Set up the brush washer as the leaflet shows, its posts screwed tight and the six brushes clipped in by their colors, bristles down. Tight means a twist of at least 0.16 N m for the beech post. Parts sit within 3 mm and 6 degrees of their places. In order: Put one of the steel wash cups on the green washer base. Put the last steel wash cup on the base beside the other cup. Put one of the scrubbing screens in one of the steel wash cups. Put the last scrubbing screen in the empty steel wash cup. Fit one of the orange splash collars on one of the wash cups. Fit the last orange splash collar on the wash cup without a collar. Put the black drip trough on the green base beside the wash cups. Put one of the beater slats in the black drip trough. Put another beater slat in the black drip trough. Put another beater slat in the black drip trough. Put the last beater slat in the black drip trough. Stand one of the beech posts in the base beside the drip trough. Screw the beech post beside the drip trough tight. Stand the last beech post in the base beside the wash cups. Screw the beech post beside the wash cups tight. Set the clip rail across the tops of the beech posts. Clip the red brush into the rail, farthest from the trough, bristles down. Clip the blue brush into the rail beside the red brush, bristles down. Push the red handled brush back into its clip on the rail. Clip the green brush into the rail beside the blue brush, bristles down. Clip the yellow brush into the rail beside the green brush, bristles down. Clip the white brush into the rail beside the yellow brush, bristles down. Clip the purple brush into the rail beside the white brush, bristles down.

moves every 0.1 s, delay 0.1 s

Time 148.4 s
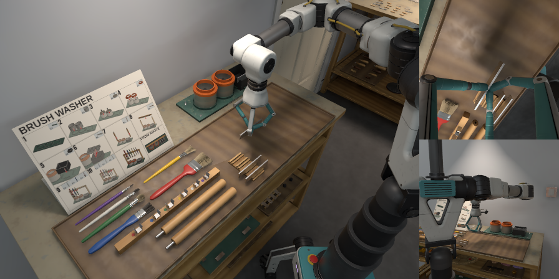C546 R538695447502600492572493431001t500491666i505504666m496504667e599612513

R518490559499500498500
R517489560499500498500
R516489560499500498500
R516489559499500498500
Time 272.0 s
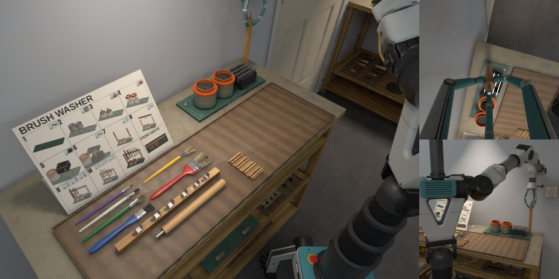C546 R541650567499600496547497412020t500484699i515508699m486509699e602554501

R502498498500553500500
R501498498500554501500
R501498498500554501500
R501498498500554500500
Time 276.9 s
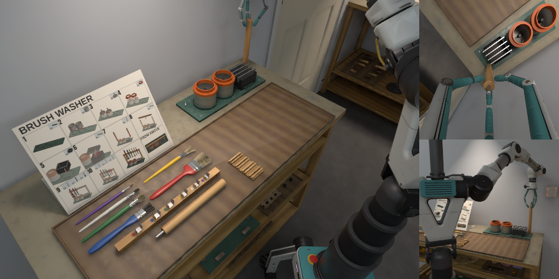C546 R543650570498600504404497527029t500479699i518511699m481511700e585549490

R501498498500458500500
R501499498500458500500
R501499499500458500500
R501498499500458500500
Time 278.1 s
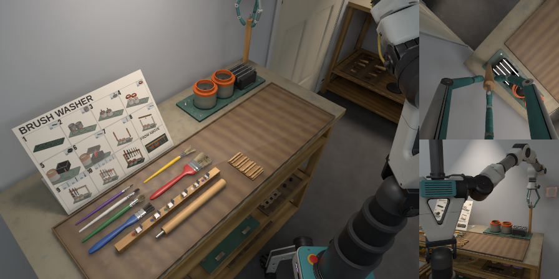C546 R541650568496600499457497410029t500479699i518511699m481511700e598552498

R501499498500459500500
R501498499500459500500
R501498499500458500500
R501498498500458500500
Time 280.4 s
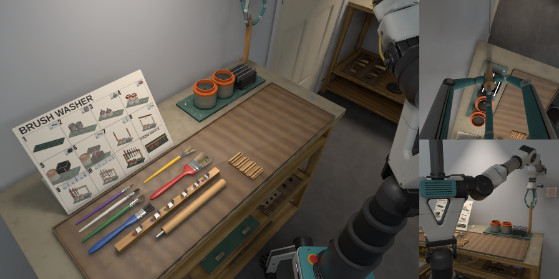C546 R541651567500600496558497419020t500484699i515508699m486509699e605556503

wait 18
R502498498501509500500
R502498498501524500500
R502498498501540500500
R502498498500549500500
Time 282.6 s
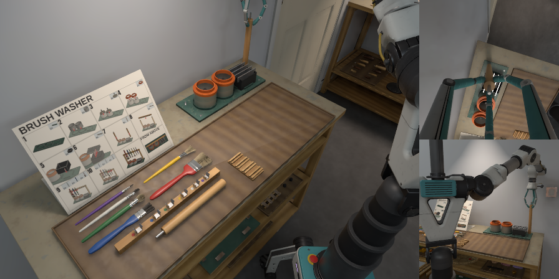C546 R541651567499600496551497414020t500484699i514508699m486509699e604556503

R502498498500553500500
R502498498500554500500
R502498498501554500500
R502498498501554500500
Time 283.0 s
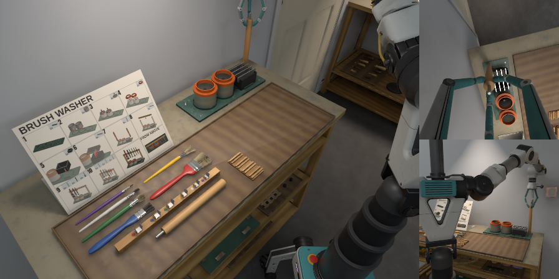C546 R540651568497600497498497400020t500484699i514508699m486509699e601554501

R502498498501554501500
R502498498500554501500
R502498498500554501500
R501498498500554500500
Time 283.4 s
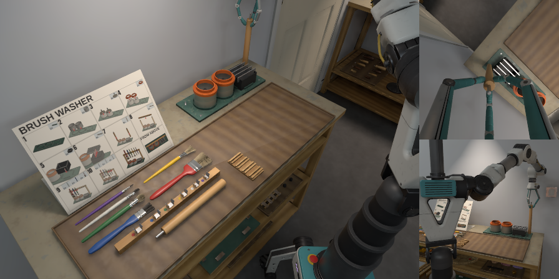C546 R541651569496600500442498418020t500484699i514508699m486509699e598552498

R501498498500554500500
R501498497500554500500
R502498498500554500500
R502498498500554500500
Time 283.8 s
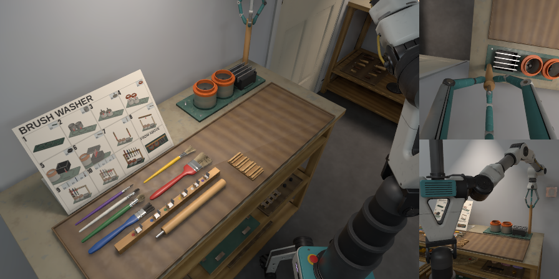C546 R542651570496600502406497465020t500484699i514508699m486509699e594551496

R502498498500554500500
R502498498501554500500
R501498498501554500500
R501498497501554500500
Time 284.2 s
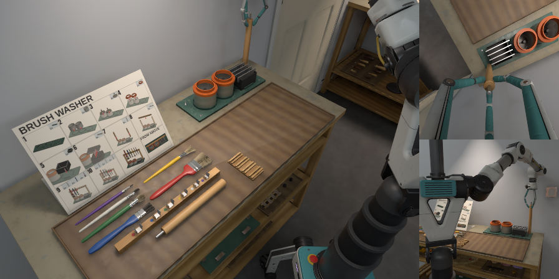C546 R543651570498600504403497524020t500484699i515508699m486509699e590549493

R501498497500554500500
R502498498500545501500
R502498498500529501500i486493495m514490495
R502498498
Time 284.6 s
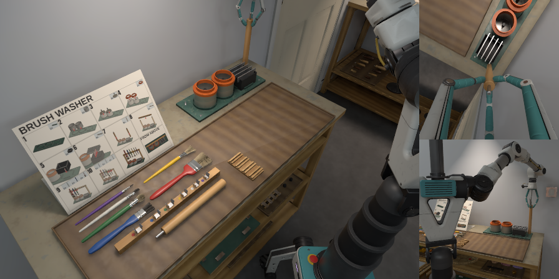C546 R544651569501600504432497573020t500484699i514508699m486509699e585549489

hold
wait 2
Rt500507498i489495496m510492496
Rt500502499i496498499m503497499
Rt500499500i501500500m499500500
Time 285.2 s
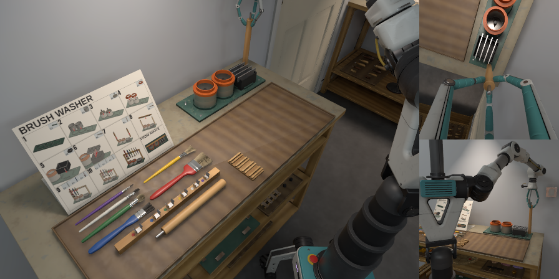C546 R544651569501600504441497581021t500483699i515508699m485509700e584549489

Rt500499500i501501500m499501500
Rt500498500i502501500m499501500
Rt500498500m499501500
hold
Rt500501500
Rt500499500i501501500m498500500
hold
Rt500498501
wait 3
R502499498500498500500
R502499499500487500500
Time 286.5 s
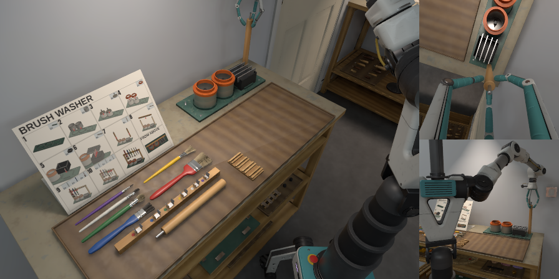C546 R544651569501600504441497581029t500479700i518511699m482511700e584549489

R501498499500475500500
R501498499500465500500
R501498498500460500500
R501498498500458500500
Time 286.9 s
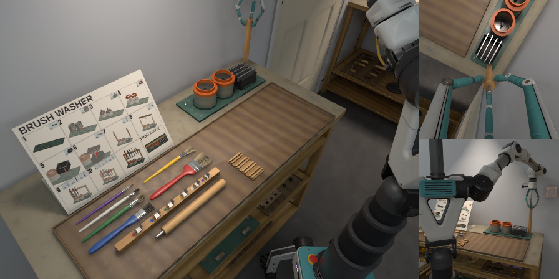C546 R544651570500600504426497567029t500479700i518511699m482511700e586549490

R501498498500458500500
R501499498500458500500
R501499498500458500500
R501499498500458500500
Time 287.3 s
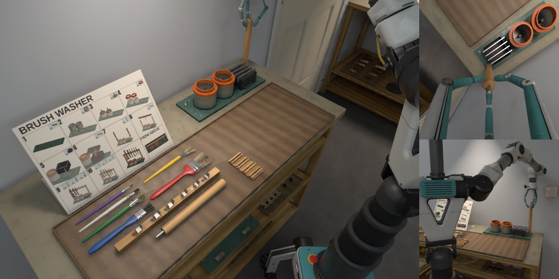C546 R543651570498600504404497527029t500479700i518511699m482511700e590550493

R501498499500458500500
R501498498500459500500
R501498498500459500500
R501498498500458500500
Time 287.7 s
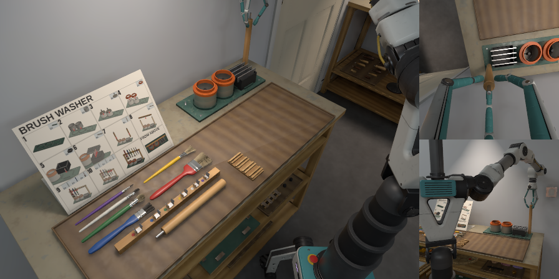C546 R542651570497600502402497480029t500479700i518511699m482511700e594551496

R501498498500458500500
R502499498500458500500
R501498499500458500500
R502499498500458500500
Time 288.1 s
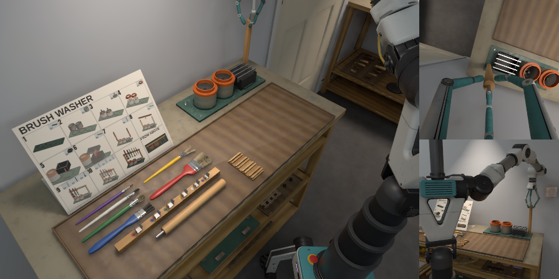C546 R541651569496600500421497439029t500479700i518511699m482511700e598552498

R501498498500458500500
R501498498500459500500
R502499498500459500500
R501498498500458500500
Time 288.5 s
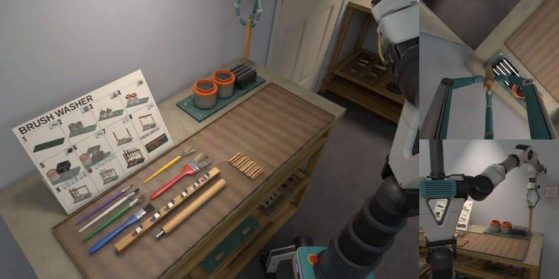C546 R541651569496600499457497410029t500479700i518511699m482511700e601554501

R501498498500458500500
R501498498500458500500
R501498498500458500500
R502498498500458500500
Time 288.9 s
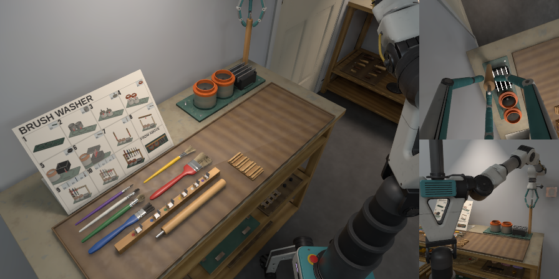C546 R540651568498600497502497400029t500479700i518511699m482511700e603556503

R502499497500458500500
R502499498500461500500
R501499498500471500500
hold
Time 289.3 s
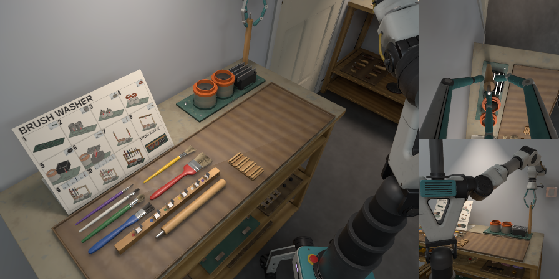C546 R541651567499600496547497412029t500479700i518511699m482511700e606558504

R502498498
hold
hold
hold
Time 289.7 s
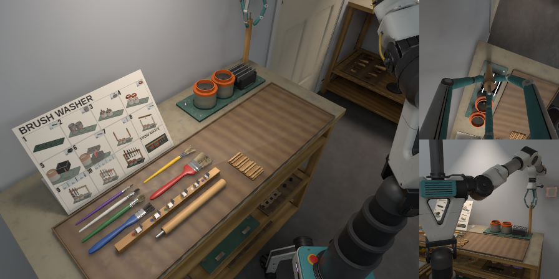C546 R541651567500600496559497419029t500479700i518511699m482511700e606558505

hold
Rt500505500i496497500m505497500
hold
Rt500505500i496498500m505497500
Rt500501500i499500500m502499499
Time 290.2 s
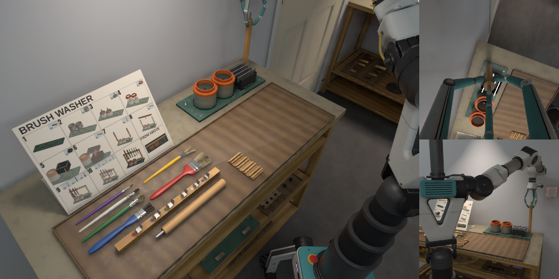C546 R541651567500600496558497419021t500483700i515509700m485509700e606558505

Rt500505498i494497498m507496497
Rt500509497i489494496m512493495
Rt500512496i485492494m516491494
hold
hold
Rt500507498i491495497m511494496
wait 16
R502498498500509500500
R502498498500525500500
R502498498501540500500
R502499498501549500500
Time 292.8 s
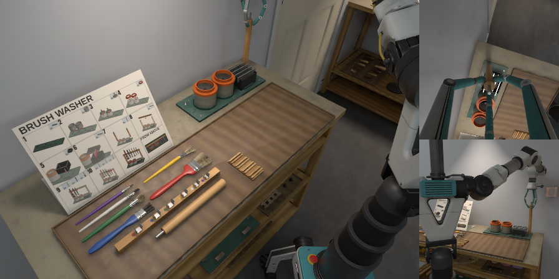C546 R541651567500600496552497414020t500484699i515508699m486509700e606558505

R502499497501553500500
R502498498500554501500
R502498498500554500500m510492497
R502498498500554500500
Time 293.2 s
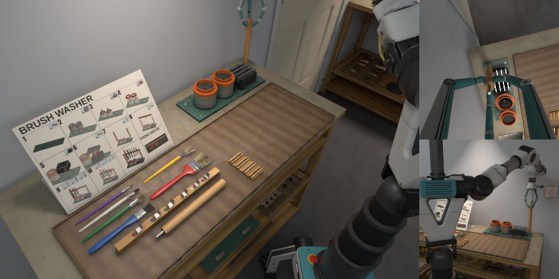C546 R540651568498600497498497400020t500484699i515508699m486509699e604556503

R502498498500554500500
R502499498500554500500
R502499498500554501500
R502499498501554500500
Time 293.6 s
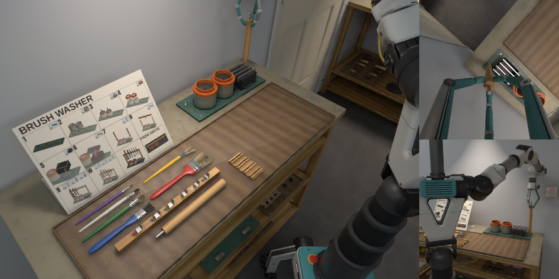C546 R541651569496600499442497418020t500484699i515508699m485509700e601554501

R502499497501554500500
R501498497500554500500
R501498498500554500500t500508497i489495496m511492495
R502499498500554501500t500509497m512492495
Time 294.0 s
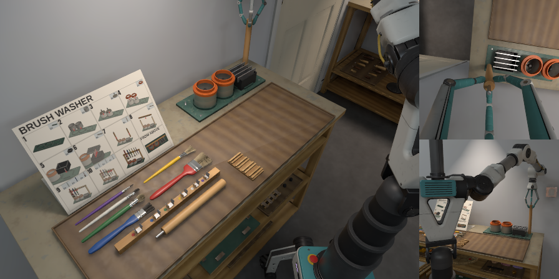C546 R542651570496600502406497465020t500484699i515508699m485509700e597552498

R501498498500554500500
R502498497500554500500t500507498i490496497m510493496
R501498498500554500500
R501498497501554500500
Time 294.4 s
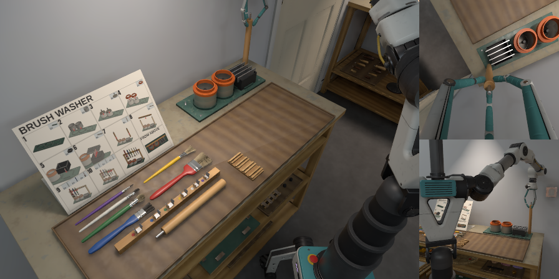C546 R543651570498600503403497524020t500484699i515508699m485509700e593550495

R501498498501554500500i490495497
R501498498501545500500
R501499498500529501500
R502498498
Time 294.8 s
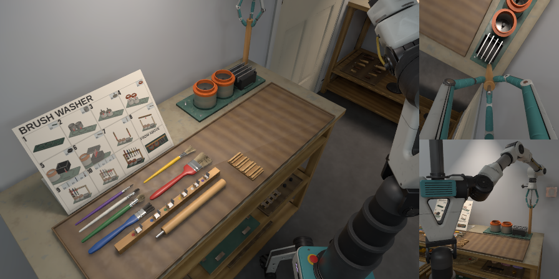C546 R544651569500600504432497573020t500484699i514508699m485509700e589549492

hold
R502498498500501500500
hold
Rt500505498i492496497m508494497
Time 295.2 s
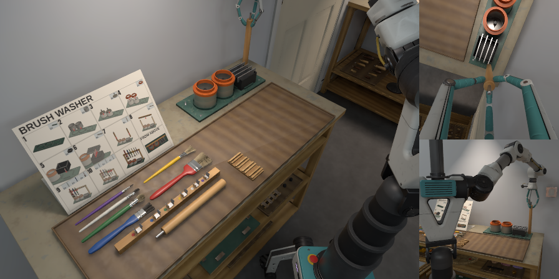C546 R544651569500600504441497581020t500484699i515508699m485509700e588549491

Rt500502499i497499499m503498499
Rt500499500i501500500m499500500
Rt500499500i501501500m499501500
Rt500498500i502501500m498501500
Rt500497500i502501500m498501500
Rt500498500
hold
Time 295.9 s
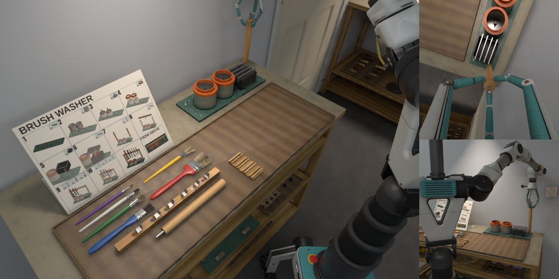C546 R544651569501600504441497581026t500481699i517510699m483511700e588549491

Rt500499500
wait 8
R501499498500493501500
R501499499500481501500
R501498499500469500500
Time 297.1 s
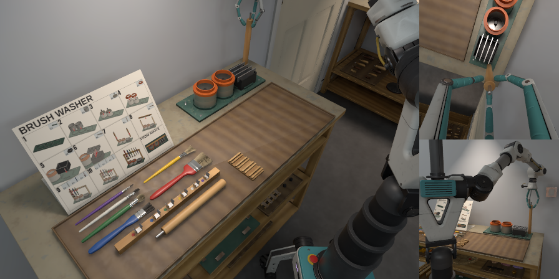C546 R544651569500600504439497579029t500479699i518510699m482511700e588549491

R501498499500462500500
R501498499500459500500
R501499498500458500500
R502498499500458500500
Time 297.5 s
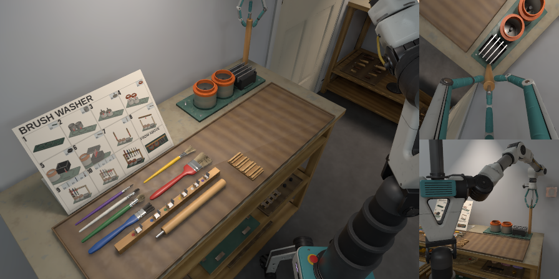C546 R543651570498600504412497548029t500479699i518510699m482511700e591550494

R501498498500458500500
R502498498500458500500
R501498498500458500500
R502498498500458500500
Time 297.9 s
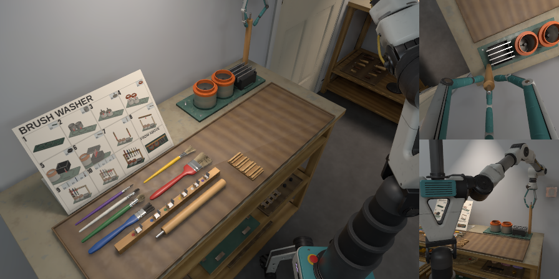C546 R542651570497600503400497504029t500479699i518510699m482511700e595551497

R501499498500458500500
R501498498500458500500
R501499498500458500500
R501498498500458500500
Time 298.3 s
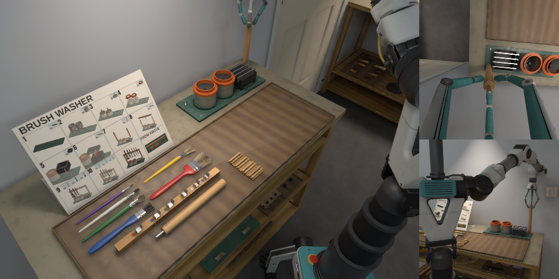C546 R541651570496600501409497458029t500479699i518510699m482511700e598553499

R502498498500458500500
R502498498500459500500
R501498498501459500500
R501498498501458500500
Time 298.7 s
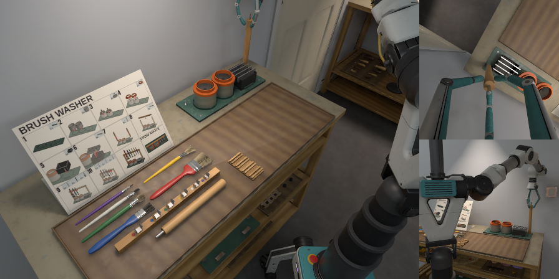C546 R541651569496600499438497422029t500479699i518510699m482511700e601555501

R501499498500458500500
R502499498500458500500
R501499498500458500500
R502499498500458500500
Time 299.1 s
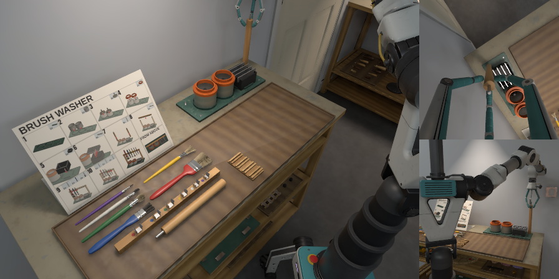C546 R540651568497600497479497402029t500479699i518510699m482511700e603556503

R501498498500458500500
R502498498500458500500
R501498498500458500500
R502498498500459500500
